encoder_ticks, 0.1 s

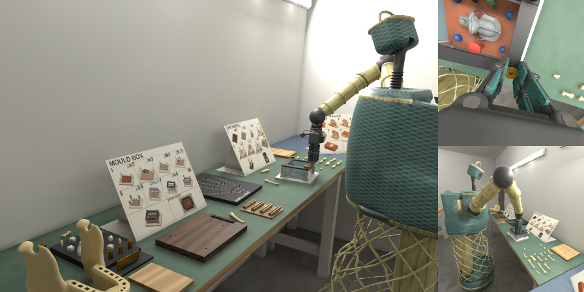R joints 147 51 15 134 -80 -52 45, 518 -321 970, 0 0 -100, 21 -98 0, 20. Torso joints 686. Base. Camera -396 1608 1487, 62 -75 -22, -76 -65 4
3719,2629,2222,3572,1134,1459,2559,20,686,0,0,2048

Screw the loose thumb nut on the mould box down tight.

3727,2605,2205,3572,1149,1483,2848,0,686,0,0,2048
